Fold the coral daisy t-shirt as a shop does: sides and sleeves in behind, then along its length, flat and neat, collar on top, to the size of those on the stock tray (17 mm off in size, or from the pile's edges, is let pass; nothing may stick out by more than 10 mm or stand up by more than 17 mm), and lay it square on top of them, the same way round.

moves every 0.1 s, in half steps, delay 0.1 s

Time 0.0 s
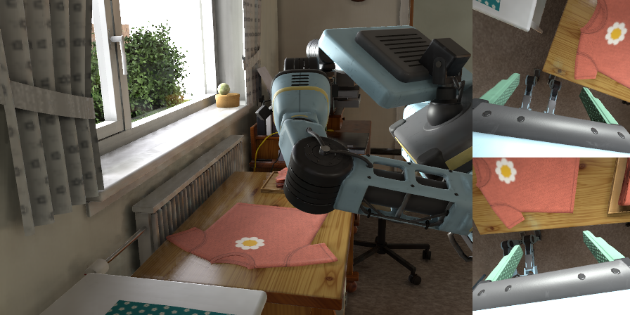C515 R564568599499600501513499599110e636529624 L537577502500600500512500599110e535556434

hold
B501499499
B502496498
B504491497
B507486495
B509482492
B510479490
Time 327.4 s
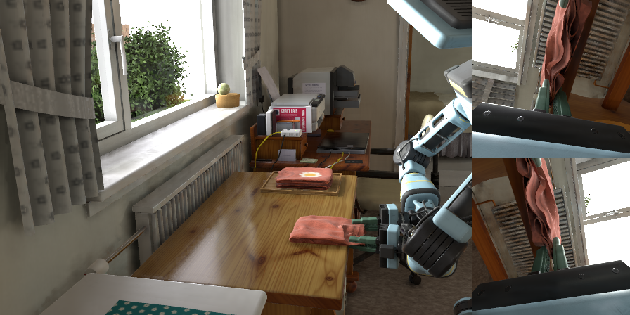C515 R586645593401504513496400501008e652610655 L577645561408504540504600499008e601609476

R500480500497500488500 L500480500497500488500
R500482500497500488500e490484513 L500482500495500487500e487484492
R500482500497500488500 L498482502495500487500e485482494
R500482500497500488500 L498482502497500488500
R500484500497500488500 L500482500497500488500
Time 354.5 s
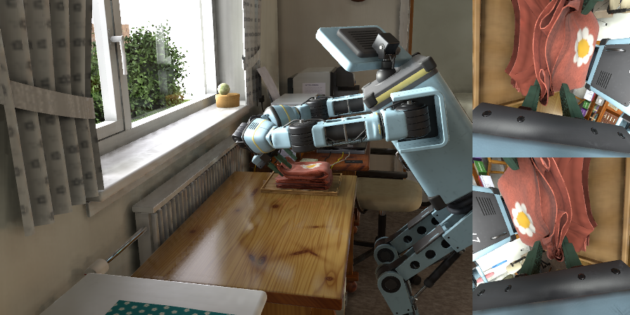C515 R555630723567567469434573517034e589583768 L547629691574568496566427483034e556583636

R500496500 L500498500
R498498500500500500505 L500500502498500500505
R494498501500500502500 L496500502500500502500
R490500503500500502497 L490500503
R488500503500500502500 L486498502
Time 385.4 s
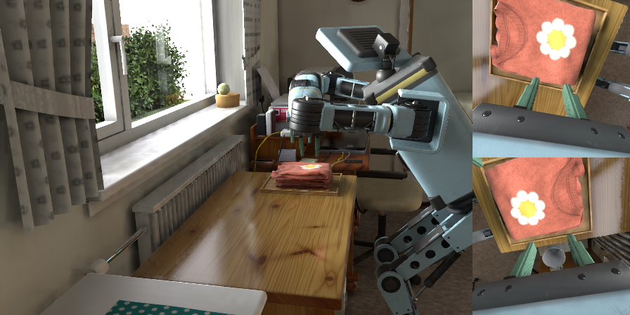C515 R563609725498599490403500524057e606558795 L568614685503599510597500476040e554560604

R486518500 L532528504504500498500
R486518498498500500486 L532526504504500500481
R486518498498500502500 L532528502
R484516498496500502492 L530528504502500498500
R484518496 L518526502
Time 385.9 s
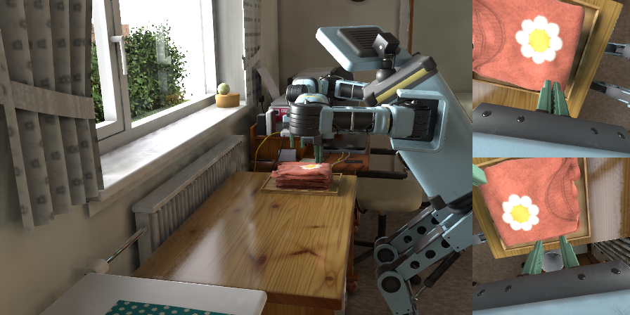C515 R559614725497599487403500524023e605561795 L577621686503599513597500476003e553564605

R485520494500500500493 L504522500
R483520494 L498522500
R483520492500500500494 L498522500
R485520492 L498522500
R485520494500500500492 L498522500
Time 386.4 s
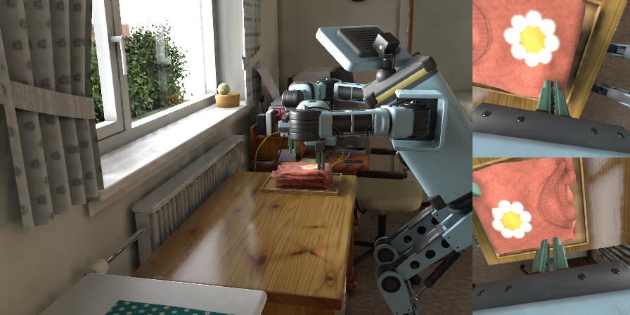C515 R555619723497599487403500524008e603565792 L578627686504599513597500476003e553568606

R483520494 L498522500
R485518494 L498520502
R490512497
L500504500
hold
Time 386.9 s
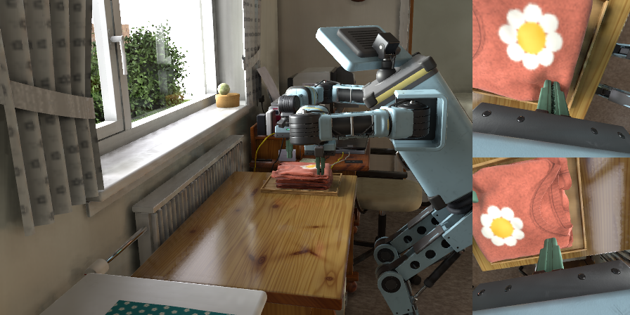C515 R551624722497599487403501524000e600567790 L577632686504599513597500476003e553571606

hold
L500504500
L500506502
L500508502
hold
L500506500
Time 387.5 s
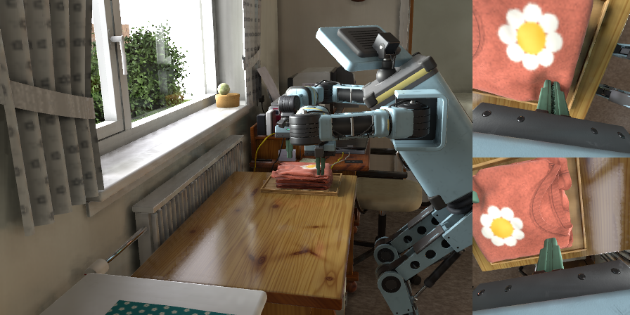C515 R551623722497599487403500524000e600567790 L577632686503599513597500476003e553571606

L500508500
hold
L500508502
L500510502
hold
L500508500
hold
hold
L500510502
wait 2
L500498500
L500486500
R500500498 L500480500
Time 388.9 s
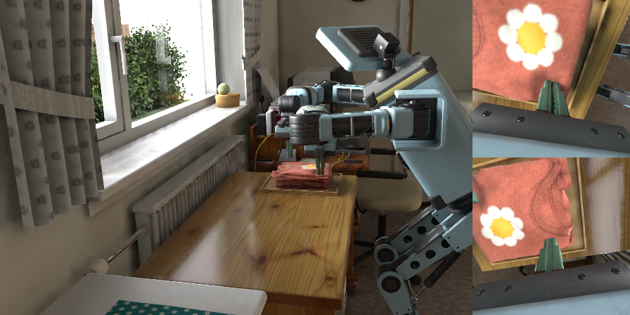C515 R551624722497599487403500524000e600567790 L577632686503599513597500476003e553571606

L500474498
L500470498
L494472499
L467484506502500500500
R498500498 L440496513502500500495
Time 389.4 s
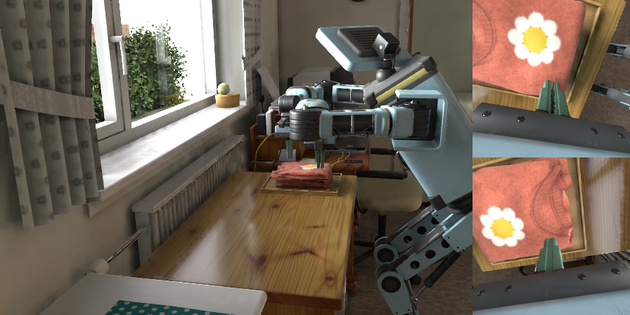C515 R552623721497599487403500524000e600567790 L576625686503599514597500476003e553568605

L428500516
L425500517e499496508
L425500517
L426500515
R500500498 L426500515
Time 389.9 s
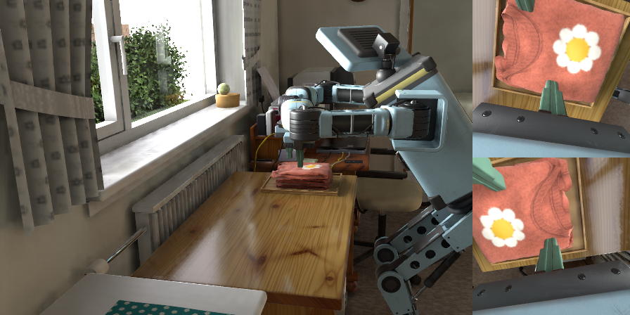C515 R551623721497599487403500524000e600567789 L557625691504599514597500476000e553568606

R500502498 L430502514
R500510500 L457508509
R500516500 L483516504
R500518500 L498520502
R500520500e500502500 L500520500
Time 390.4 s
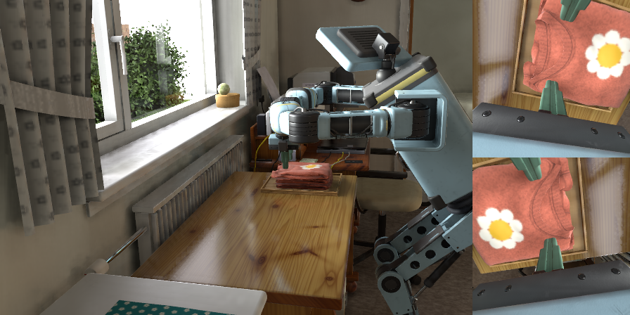C515 R551626721497599487403500524000e600568789 L545627693504599514597500476000e553570609

R500520500 L500520500
R500518500500500502500 L500520500
R500520500 L498520500
R500518500 L498518500e500502502
R498512500 L500512500
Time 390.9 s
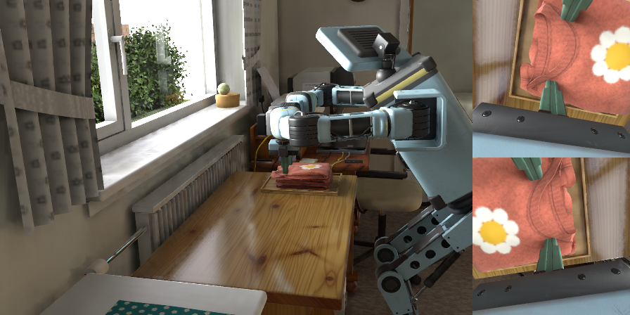C515 R551631721496599487403500524000e600570789 L545632693504599514597500476000e553573609

hold
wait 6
R498502502 L498506502
R498502504 L496504503
R498502504 L496504503
R498502504 L496504503
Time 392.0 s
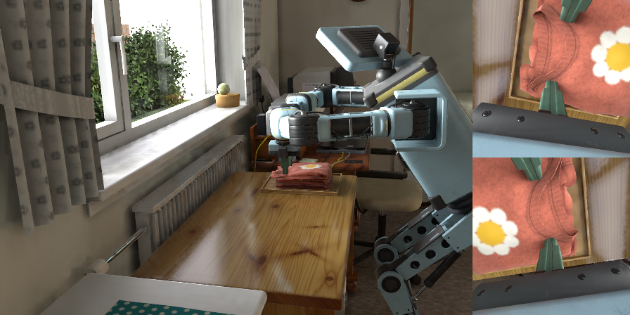C515 R551632721496599487403499524000e600571789 L545633693504599514597500476000e553573610

R498502504 L496504503
R498502504 L496504503
R496502503 L494504503
R496502503 L494502503
R498502504500500498500 L494502503
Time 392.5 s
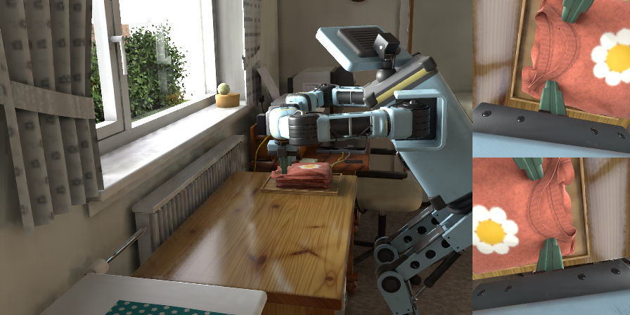C515 R550632722496599487403500524000e600571789 L544633694504599514597500476000e553573611

R498502504 L496502503
R498502504 L496502503
L496502503498500502500
R498502504 L495502505
R498502504 L495500505
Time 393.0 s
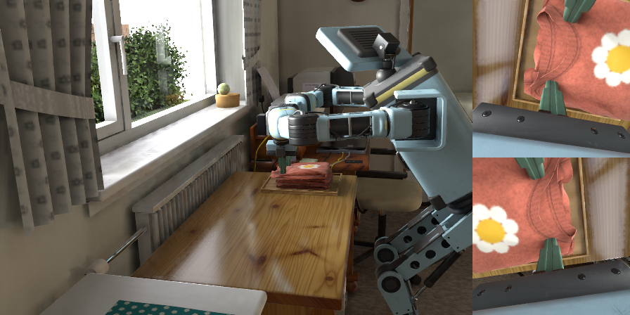C515 R550632723497599487403500524000e600571790 L543633695504599513597500476000e553573612

R498502504 L494500503
R498502504 L496500503
R498502504
hold
hold
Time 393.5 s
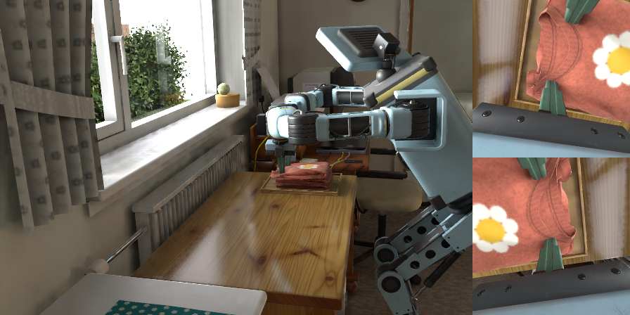C515 R550632724497599487403500524000e600571790 L542633696503599513597500476000e553573614

L498490500500496500500
L498478500500494500500
L498470500500494500500
L500470500500494498500
L500472500500492498500
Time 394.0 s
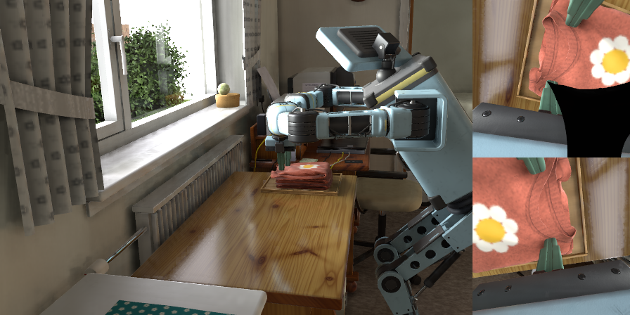C515 R550632724497599487403500524000e600571790 L541628696503599513598500480000e553571613

L498476500500490500514
L494484499500480500506
L490494501498470498504e500490504
L486500502498466496500e499492506
L488500503498464496505e499496508
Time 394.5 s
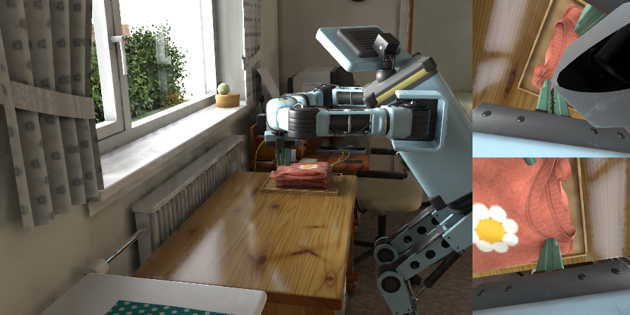C515 R550632724497599487403500524000e600571790 L540624696502599513600499498004e553568613

L488500501496464498500e501494508
L488500501496464498500
L486500502498464498500
L488504503498464498504
L488500503496466498500
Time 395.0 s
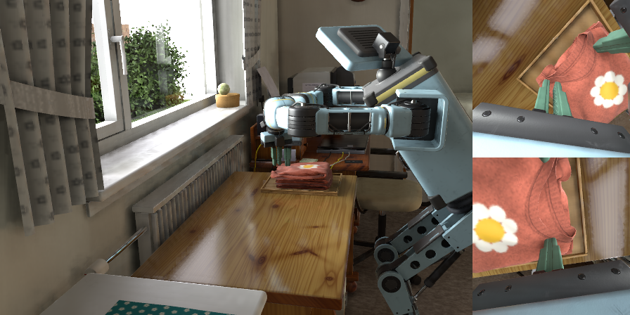C515 R550632724497599487403500524000e600571790 L537624696500599511595496532012e553567615

L488500503497466496503
L486500502498464498500
L488500501498464498500
L488500501498464498500e499492512
L488500503498464498505
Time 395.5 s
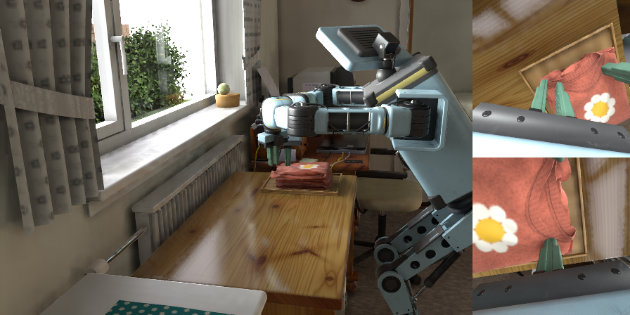C515 R549632724497599487403500524000e600571790 L533624697500600509579495561015e553567618

L488500503496464498500
L488498503497464496500
L486500500498464496500
L488502501498466498505
L488502503496466498500
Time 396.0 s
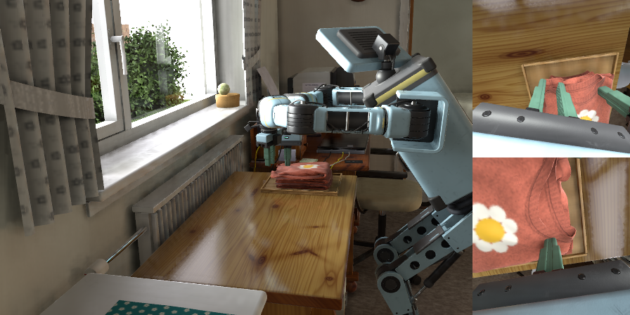C515 R550632724497599487403500524000e600572790 L530624697500600506554495584025e553566620

L488500503496464498500
L486500500498464498500e501492512
L488502501498466498500
L494510501498480498500
L498518502500494500506
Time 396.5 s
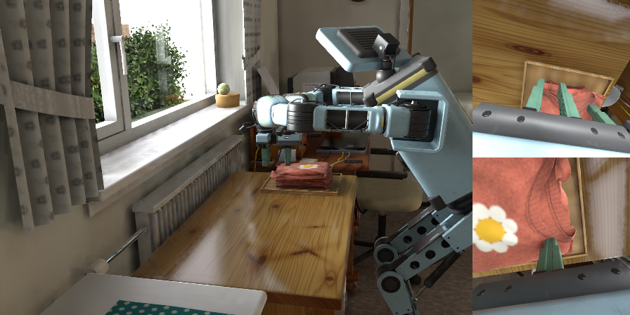C515 R550632724497599487403500524000e600571790 L527624697501600504525496597025e553565624

L498522500
L500524500
L500524500500500500497
L500524500
L500524500
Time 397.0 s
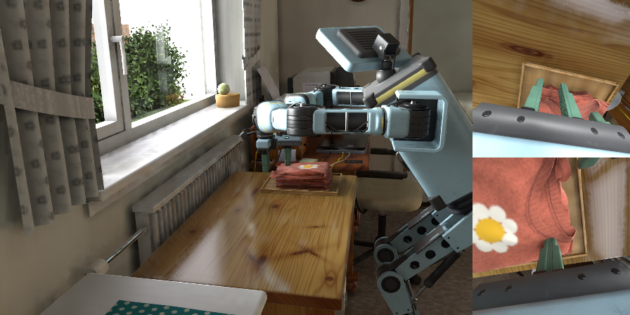C515 R550632724497599487403500524000e600571790 L527630698501600504524496597028e553568624

L500522500
L500512502
hold
L500500500
hold
hold
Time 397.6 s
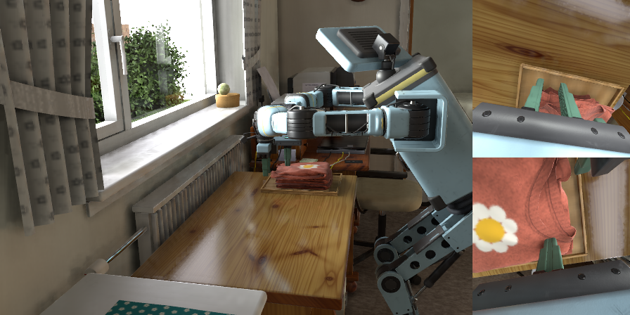C515 R550632724497599487403500524000e600571790 L527634698501600504524496597029e553571624

L500502500
L502502500
L504502500
L506502501
L506502499
L504502498
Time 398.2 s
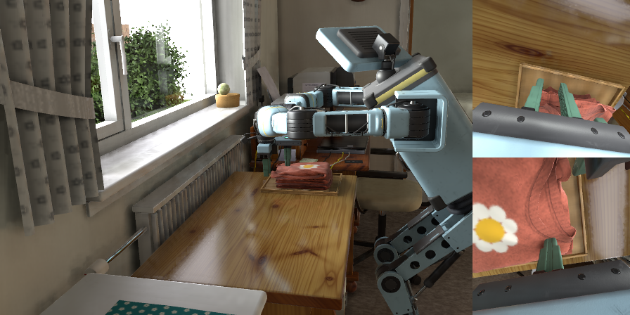C515 R550632724497599487403500524000e600571790 L528634698501600504524496597029e553571624

L504502498
L506500501
L506500501
L504500498
L504500498
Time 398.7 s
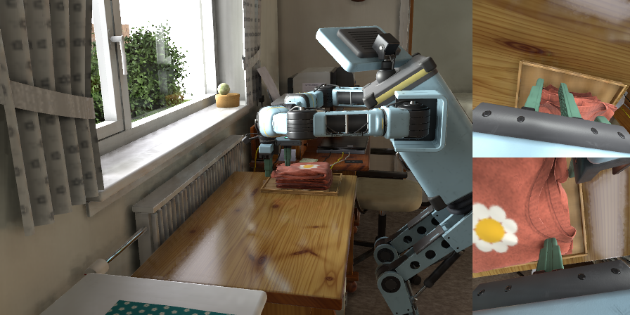C515 R550632724497599487403500524000e600571790 L529634697501600504524496597029e553571623

L504500498
L504500500
L504500500498500500500
L506500499
L506500499
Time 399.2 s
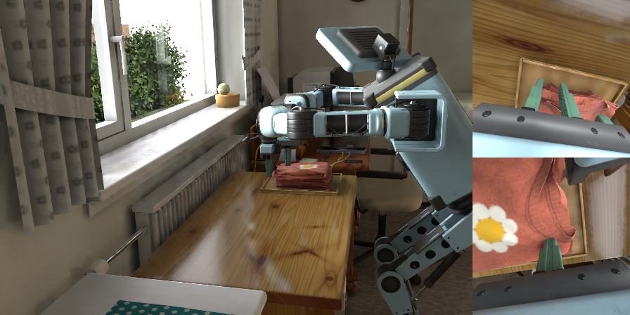C515 R550632724497599487403500524000e600571790 L530634697501600503524497597028e553571623

hold
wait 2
L500500500
L502500500
L504500500
L504500498
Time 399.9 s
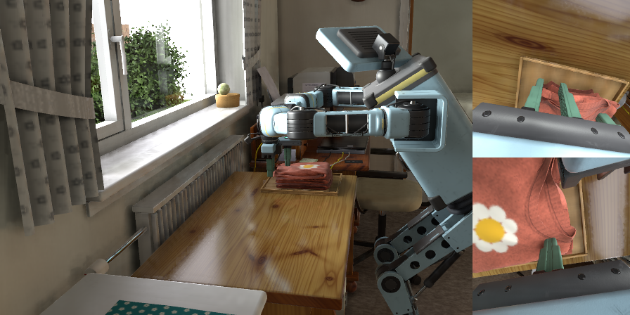C515 R550632724497599487403500524000e600571790 L531634697501600503524497597029e553571622

L504500498
L504500500502500498500
L504500500
L502500500500500500500
hold
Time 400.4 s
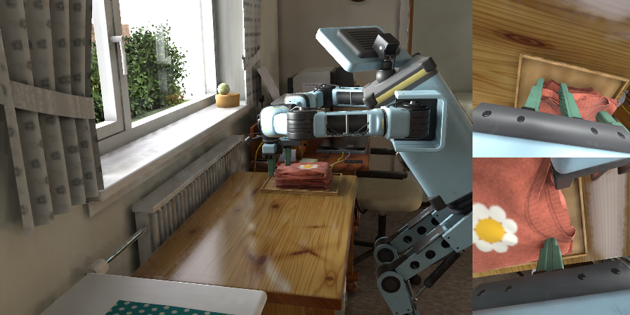C515 R550632724497599487403500524000e600571790 L532634697501600504524496597028e553571621

hold
hold
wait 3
L496500500
L492500501
L490500503
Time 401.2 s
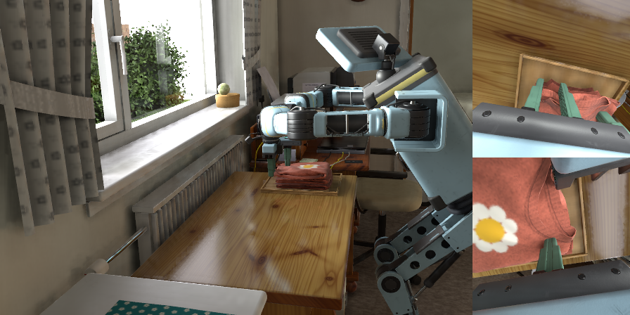C515 R550632724497599487403500524000e600571790 L532634697501600504524496597028e553571622

L490500503e501494508
L488500503
L488498503
L490500503
L490498503
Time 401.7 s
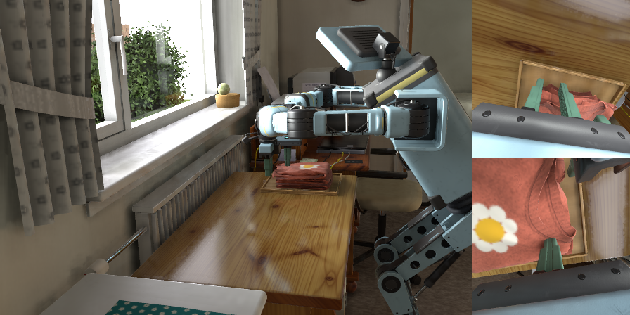C515 R550632724497599487403500524000e600571790 L529634697501600504524496597029e553570623

L488500503
L488500503
hold
hold
hold
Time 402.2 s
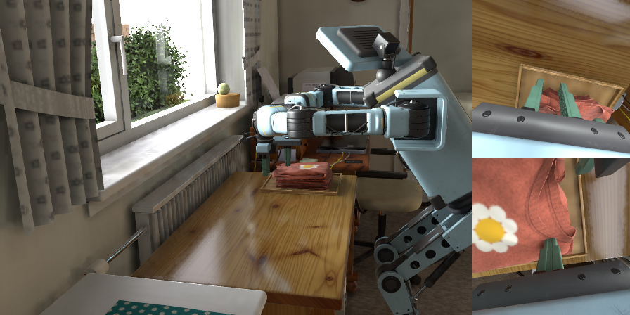C515 R550632724497599487403500524000e600571790 L527634698501600504524496597029e553571625

R500490500 L498478498500500500506
R500480500 L498456498500500500512
R500474500 L498444498
R500474500 L502450496498502500505
R500474500 L509462495500516502500
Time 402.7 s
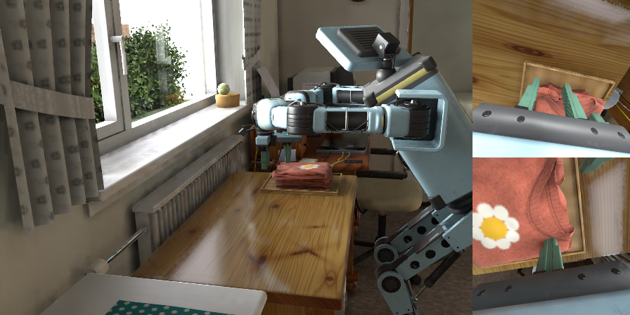C515 R550628724497599487403500524000e600570790 L526625697501600504524496597045e553567624

R502476502500500500514 L517478492500528502506e500482484
R507486509500500500508 L524486489500534502500e501486478
R510496513500500500512 L525486489500536500506e501488478
R512500516 L524486489502534500500
R514502518500500500507 L524488489502534500506
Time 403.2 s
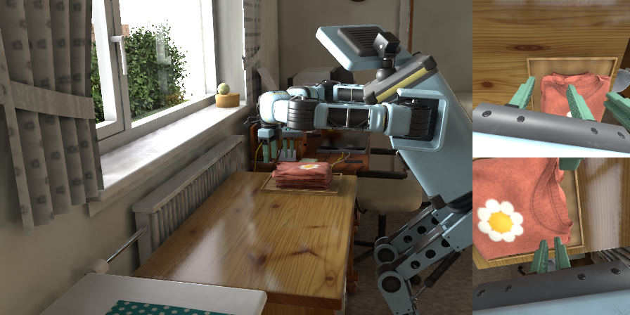C515 R551624726497599487403500524013e602567792 L531619695501600504550497587058e553563620

R512498518 L522484488500534502500
R514502518500500500507 L523486491500536502506
R514502518 L523486491500534502500
R512500518500500500507 L524486489500534500506
R512500516 L524486489502534500500
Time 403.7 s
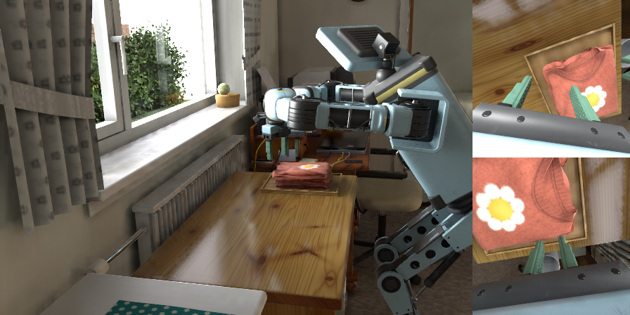C515 R555624731496599487403500524033e606568796 L538615692500600504575497567075e553561615

R514502516500500500506 L524486489502534500505
R514502516e516494516 L522486488500534502500e504486484
R512502518 L524486489500536502506
R507506511 L524486489502536500500
R502514504 L524484489502534500506
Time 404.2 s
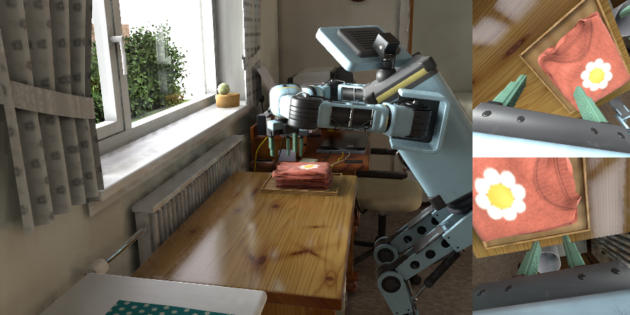C515 R558625735496599486403500525040e610567800 L544611689500600505592498538087e553559610

R500518500 L522486488500534502500
R500520500 L522486488500534502506
R500520500 L524486489500534500500
R500518500 L524486489500534500506
R500516500 L523486491502534502500
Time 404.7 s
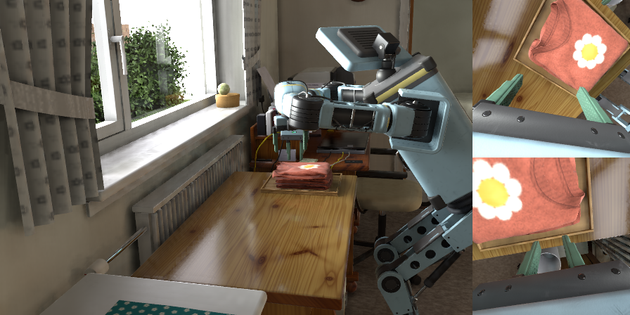C515 R558630735496599487403500525040e610570800 L550607686501600506600498507104e554559607

R500518500 L523486491502534502505
R500518500 L524486489500534502500e501492488
R500516500 L522486488500532500500e503490490
R500510500 L513492493500520500500e501496494
L504498498500508500500e500500496
